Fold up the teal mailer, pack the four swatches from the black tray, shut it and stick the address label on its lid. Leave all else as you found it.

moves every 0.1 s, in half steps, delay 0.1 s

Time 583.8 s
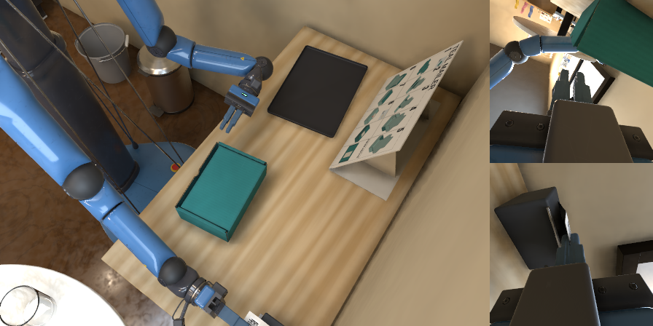C561 R493752278581500441500400500000e394714360 L477746414451514414586526456009e429722481

R500488500
R500488498
R500488498
R500488498
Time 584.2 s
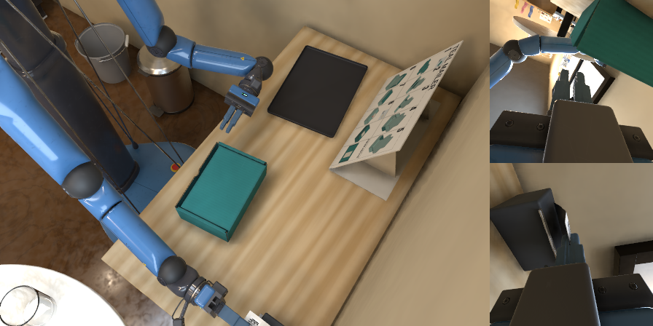C561 R494749277581500441500400500000e393715361 L477746415451514414586526456009e429722481

R500488500
R500488500
R502488500
R502490498
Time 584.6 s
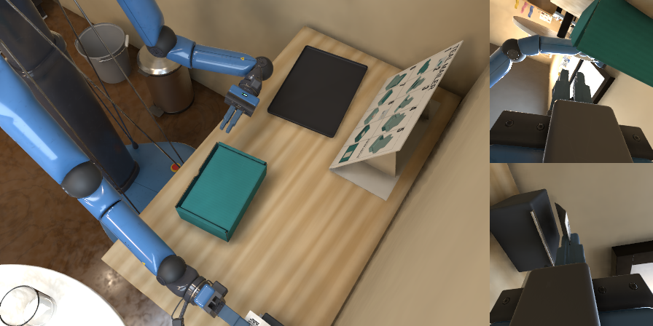C561 R494747277581500441500400500000e392715362 L477746415451514414586526456009e429722481

hold
hold
R500498500
hold
